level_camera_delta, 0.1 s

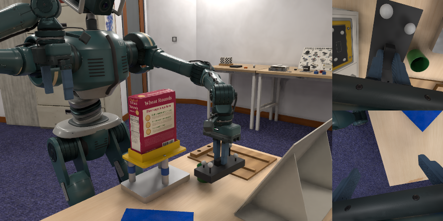R -282 131 701, 0 100 0, 70 0 -72, 110. L 163 381 807, 0 100 0, -65 0 76, 17. Base. Camera 1249, -1 26 97, 100 3 0

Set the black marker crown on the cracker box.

R500500500 L496451501500500500493
